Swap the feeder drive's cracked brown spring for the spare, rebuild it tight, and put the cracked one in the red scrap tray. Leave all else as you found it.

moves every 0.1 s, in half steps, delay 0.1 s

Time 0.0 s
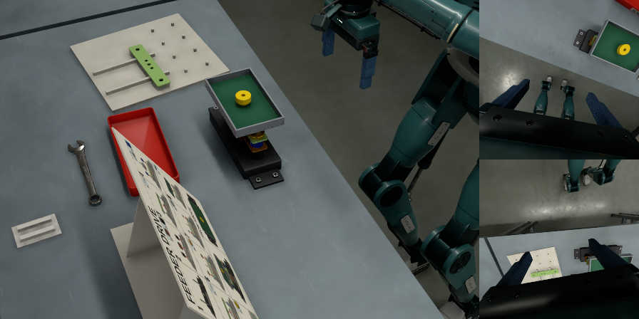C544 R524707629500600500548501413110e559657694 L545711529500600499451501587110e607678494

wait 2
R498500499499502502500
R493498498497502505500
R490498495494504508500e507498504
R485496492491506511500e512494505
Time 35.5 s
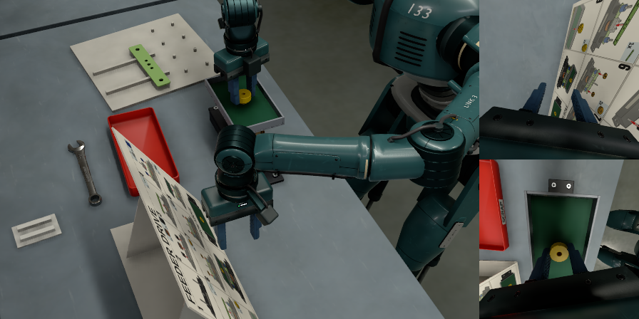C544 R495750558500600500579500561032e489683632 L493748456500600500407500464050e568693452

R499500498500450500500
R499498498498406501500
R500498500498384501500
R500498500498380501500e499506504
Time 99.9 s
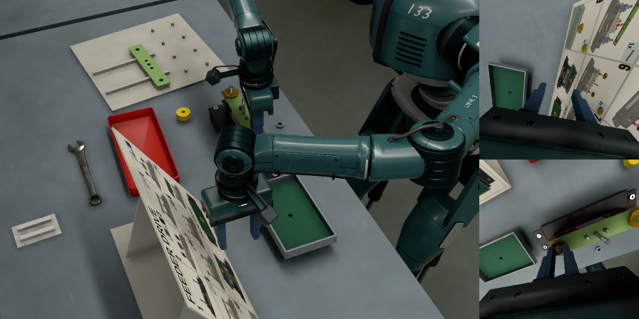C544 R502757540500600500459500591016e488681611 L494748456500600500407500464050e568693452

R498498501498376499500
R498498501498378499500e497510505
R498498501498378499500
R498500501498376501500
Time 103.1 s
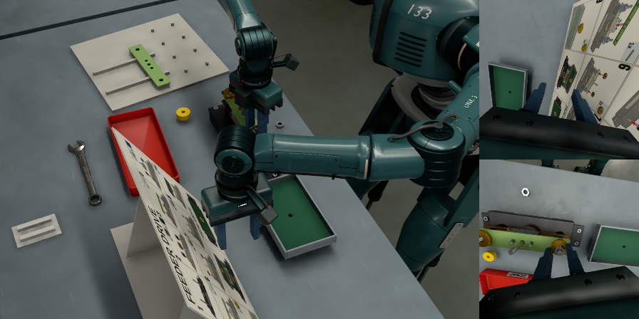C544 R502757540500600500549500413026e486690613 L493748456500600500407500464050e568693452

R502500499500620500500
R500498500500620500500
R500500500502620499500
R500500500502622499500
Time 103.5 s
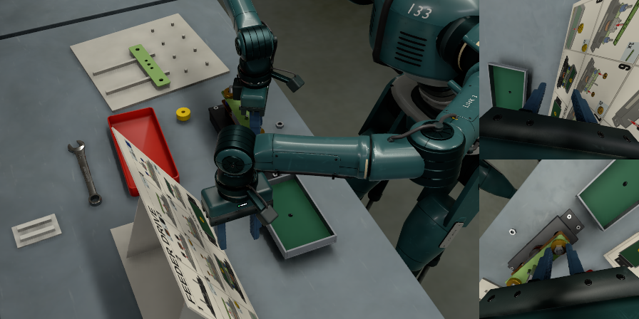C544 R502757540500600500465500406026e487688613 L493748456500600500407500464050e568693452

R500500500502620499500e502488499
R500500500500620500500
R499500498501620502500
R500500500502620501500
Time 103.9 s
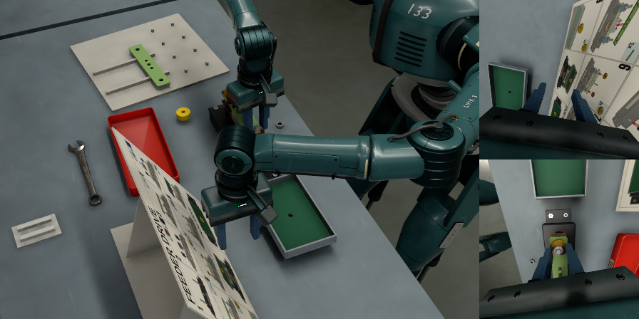C544 R502757540500600500406500466026e487686612 L494748456500600500407501464050e568693452

R500500500502620499500e503484497
R500500500500620500500
R500500500500622500500
R502500499502620499500
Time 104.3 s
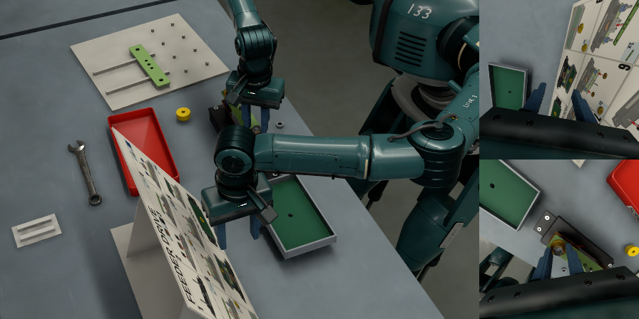C544 R502757540500600500414500551026e488683612 L494748456500600500407500464050e568693452

R500500500502620499500
R500500500502620499500e505484494
R500500500502620499500
R500500500502620501500
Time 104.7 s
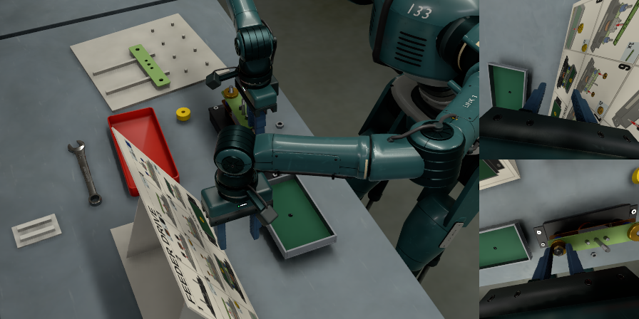C544 R502757540500600500483500599026e488681611 L494748456500600500407500464050e568693452

R500498500502620501500
R500500500500620500500e506480494
R500500500500612500474
R500500500500572500500
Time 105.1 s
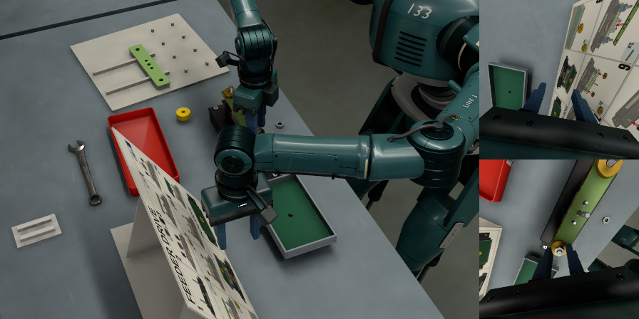C544 R502757540500600500563500578022e489677610 L493748456500600500407500464050e568693452

R502500499502528499500
hold
R499500498500500500500
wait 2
R499500498498450501500
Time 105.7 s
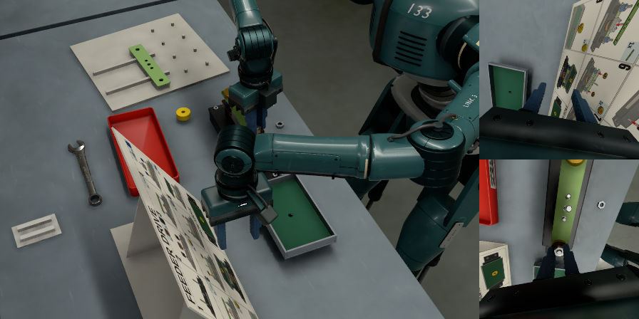C544 R502757540500600500572500569016e490676610 L494748456500600500407500464050e568693452

R499500498498400501500
R500500500498378499500
R500500500498378499500
R500500500498378501500e497512503
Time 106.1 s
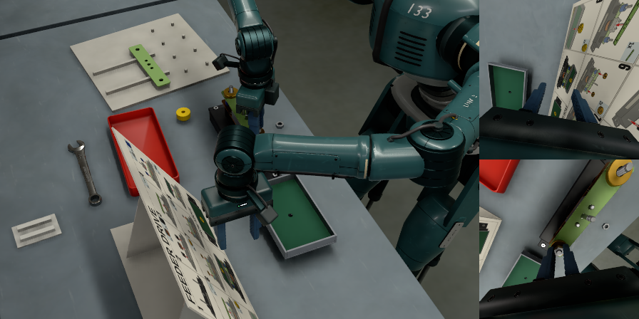C544 R502757540500600500513500599016e488680611 L494748456500600500407500464050e568693452

R500500500498378501500
R500500500498378501500
R500500500498378499500
R501500502498376499500e497510505
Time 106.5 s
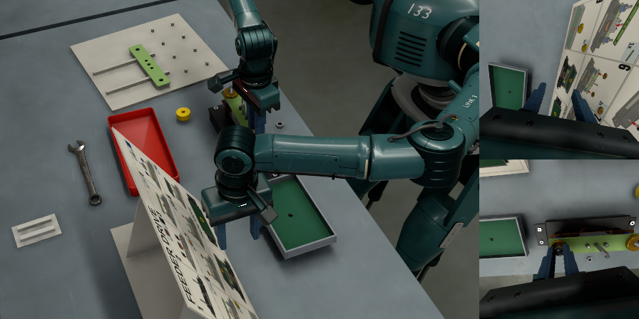C544 R502757540500600500431500573016e488683611 L494748456500600500407500464050e568693452

R499500502498376501500
R499500502498378501500
R499500502500378500500
R499500502500378500500
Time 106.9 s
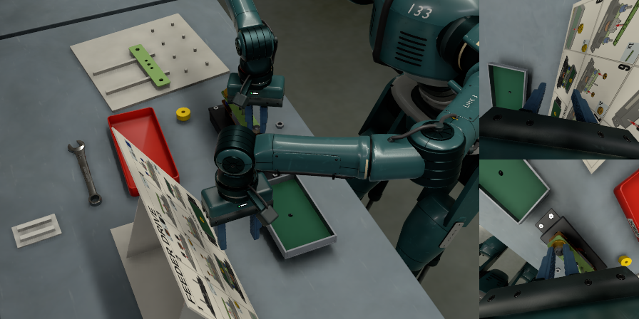C544 R502757540500600500400500492016e487686612 L494748456500600500407500464050e568693452

R499500502500378500500e499508502
R497500503498376501500
R496500501498378501500
R496500501498378501500e499506502
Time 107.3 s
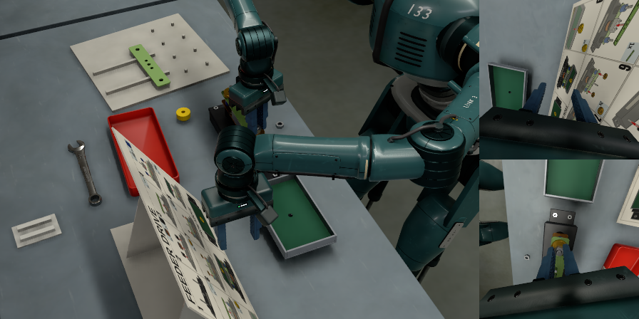C544 R503757540500600500444500417016e487688612 L494748456500600500407500464050e568693452

R496500501498378501500
R496500501498376501500
R496500501498376501500
R496500501498378501500e499502504
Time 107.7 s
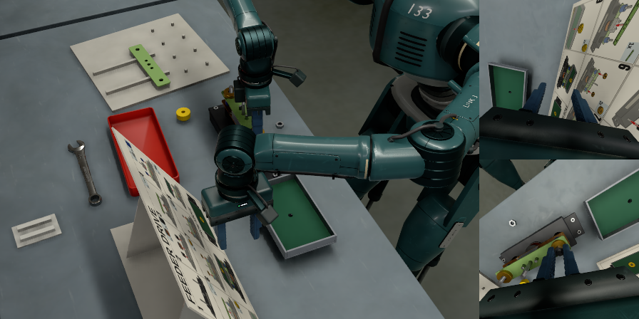C544 R503757540500600500518500402016e486689613 L494748456500600500407500464050e568693452

R496500501498382501500
R496500499498394501500
R496500499498414501500
R498500499498446501500
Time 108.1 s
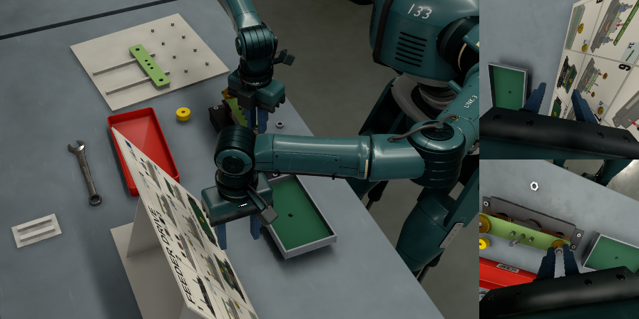C544 R502757540500600500589500455016e486691613 L494748456500600500407500464050e568693452

R498500499498474501514
R498500499500492500510
R500500500500498500500
hold
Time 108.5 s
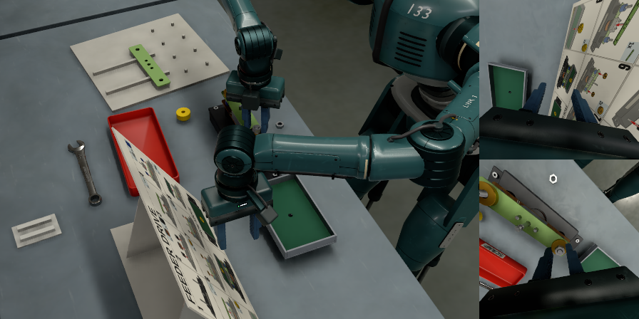C544 R502757540500600500596500472026e486691613 L493748456500600500407500464050e568693452

R500500500500508500500
R500500500500550500500
R500500500500592500500e502488499
R500500500500616500500
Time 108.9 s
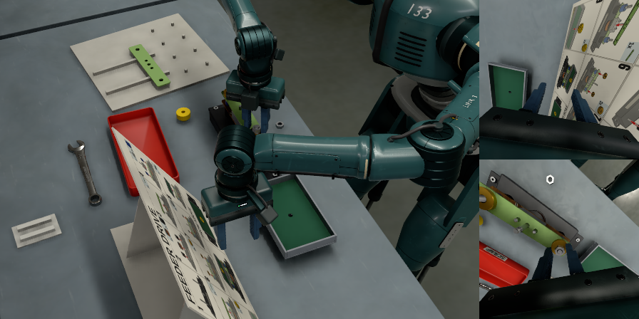C544 R502757540500600500587500450026e486690613 L493748456500600500407500464050e568693452

R500500500502620499500
R500500500502620499500
R500500500502620499500
R500500500502620499500
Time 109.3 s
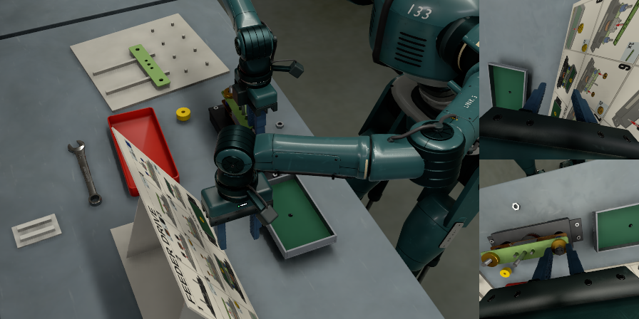C544 R502757540500600500519500402026e486689613 L493748456500600500407501464050e568693452

R500500500502620501500e501488498
R500500500502620501500
R500500500500620500500
R500500500500620500500e502486501
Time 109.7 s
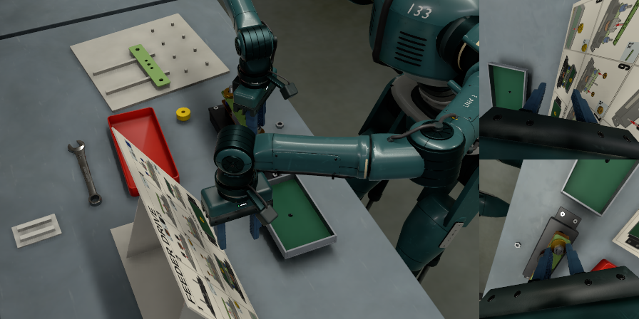C544 R502757540500600500437500422026e487687612 L494748456500600500407500464050e568693452

R500500500500620500500
R500500500502622501500
R500500500502620499500
R500500500502620499500
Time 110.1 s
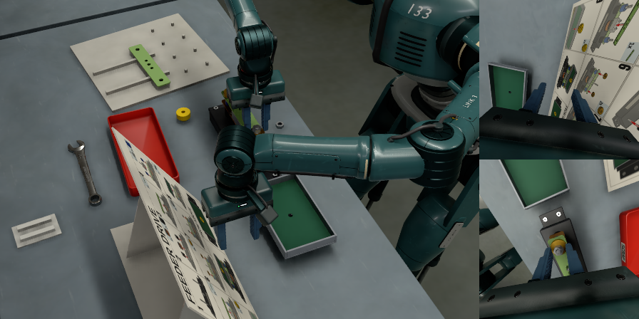C544 R502757540500600500401500488026e487685612 L494748456500600500407501464050e568693452

R500500500500620500500e505484494
R500500500502620501500
R500498500502620499500
R500500500500620500500
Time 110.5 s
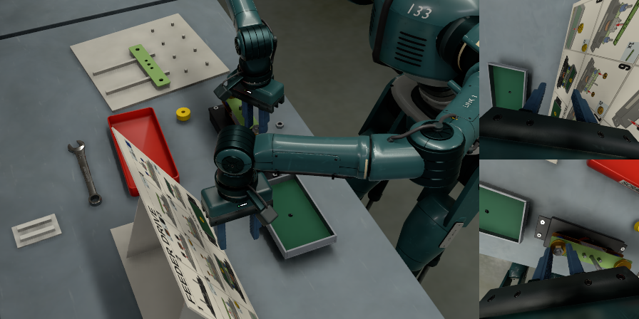C544 R502757540500600500434500576026e488682611 L494748456500600500407500464050e568693452

R500500500501620502500
R500500500502620501500e506480492
R499500498502620499500
R500500500502620499500
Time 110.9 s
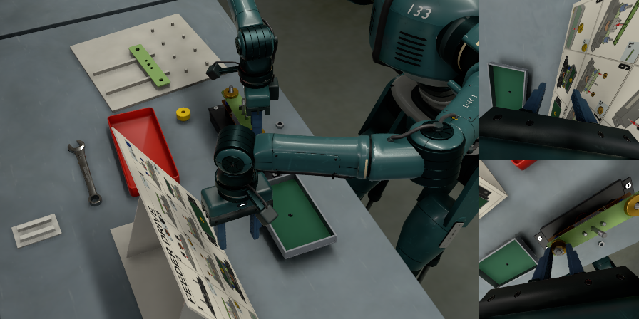C544 R502757540500600500516500599026e489679611 L494748456500600500407500464050e568693452

R500500500502612499474
R500500500500572500500
R500500500500528500500
hold
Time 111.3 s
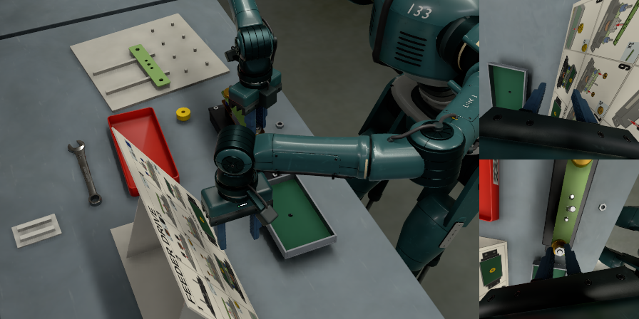C544 R502757540500600500572500569017e489677610 L494748456500600500407500464050e568693452

R499500498500492500500
R499500498500450500500
R500500500498406501500e498508501
R500500500498384501500
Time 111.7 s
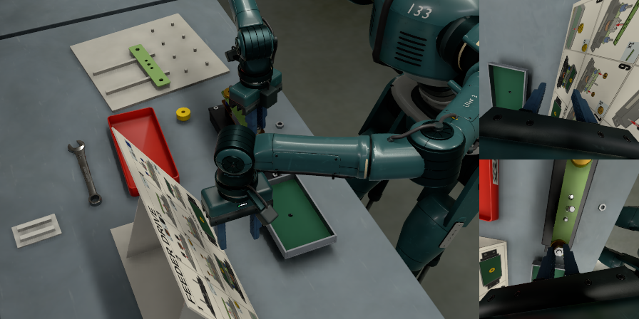C544 R502757540500600500555500584016e489678610 L494748456500600500407500464050e568693452

R500500500498380501500
R500500500498380499500
R500500500498380499500
R500500500498380501500
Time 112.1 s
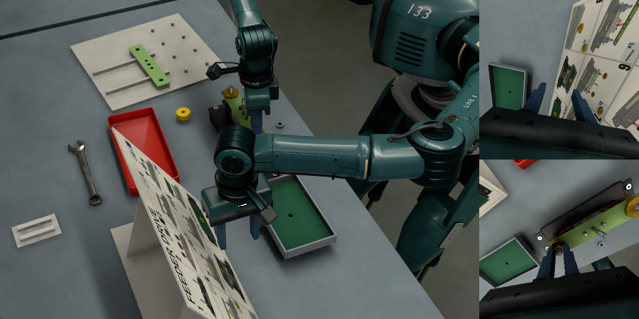C544 R502757540500600500471500596016e488682611 L494748456500600500407501464050e568693452

R500500500498380501500e497508505
R500500500498380499500
R498500501498380501500
R499500502498380501500
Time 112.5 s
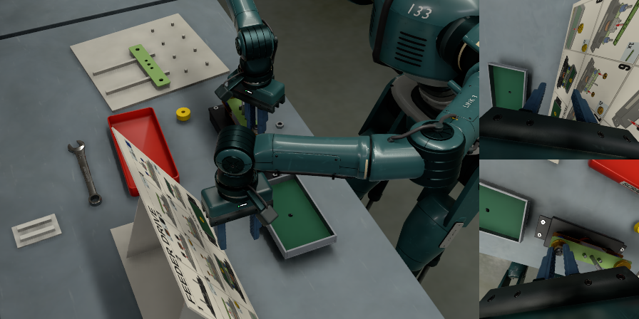C544 R502757540500600500408500540016e487684612 L494748456500600500407500464050e568693452

R499500502500380500500
R499500502500380500500e499506502
R499500502500380500500
R498500501500380500500
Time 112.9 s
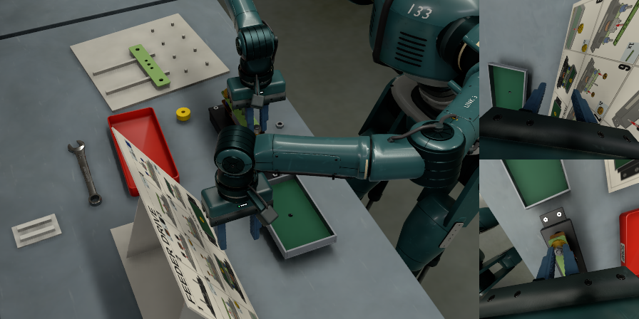C544 R502757540500600500411500455016e487686612 L494748456500600500407500464050e568693452

R496500501499380498500
R496500501498380499500e499508502
R496500501498380501500
R496498501498380501500
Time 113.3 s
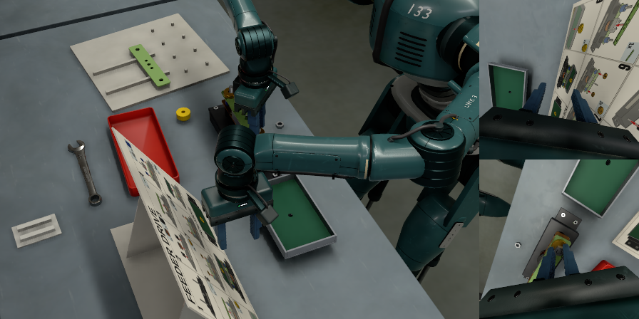C544 R502757540501600500477500403016e487689613 L494748456500600500407500464050e568693452

R496498501498380501500
R496496501498380501500e499502504
R496496501498380501500
R498496501498380501500
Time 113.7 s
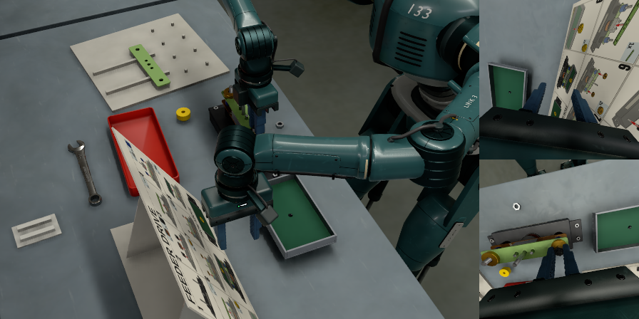C544 R502756540500600500560500420016e486690613 L494748456500600500407500464050e568693452

R498498501498388501500
R498498501500428500500
hold
hold
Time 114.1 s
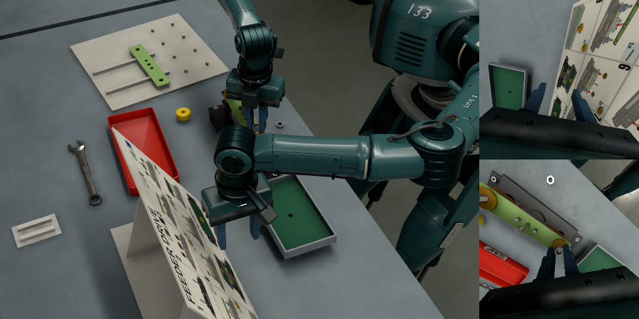C544 R502756540500600500596500472016e486692613 L494748456500600500407500464050e568693452

hold
R500484500500508500500
R504468501500520500500e503476503
R521466508501550502500e504470505
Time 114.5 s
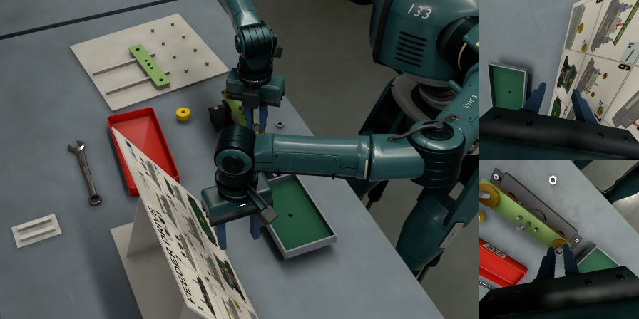C544 R502754540500600500595500468016e486689613 L493748456500600500407501464050e568693452

R540474515500580500500e506470505
R552484520500596500500e504476507
R556494521502602499500
R556502521502604499500
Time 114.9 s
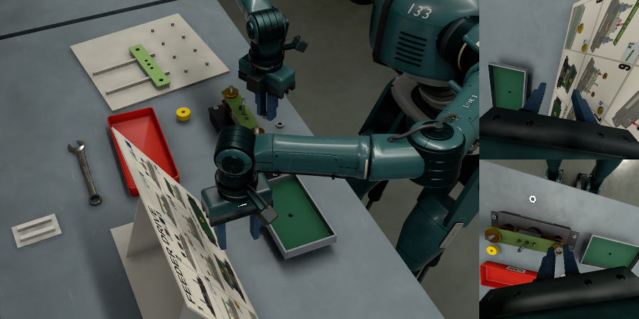C544 R511749544500600500562500422016e487684614 L494748456500600500407501464050e568693452

R556508521502602499500
R552518520500602500500e504486493
R545530518500602500500
R531544512500604500500
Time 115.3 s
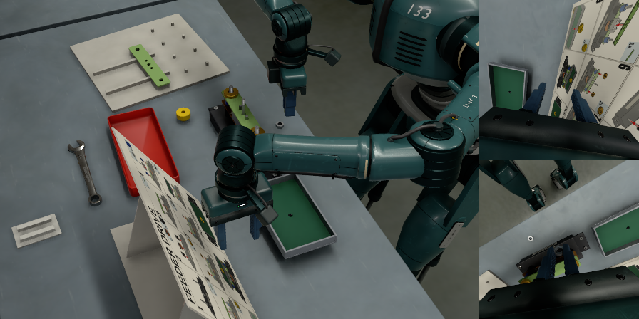C544 R522752548499600500492500400016e488682613 L494748456500600500407501464050e568693452

R519554507501604498500
R509558502500604500500
R502560501500600500500
R500566500500582500500e496530487
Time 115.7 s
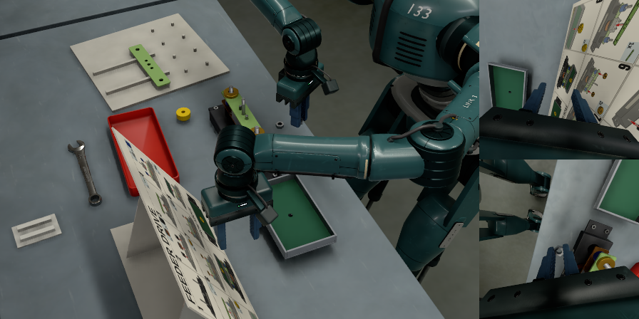C544 R525763549500600500427500432016e487687610 L493748456500600500407500464050e568693452

R500572500500560500500
R500570500500534500500
R500562500
R500548500
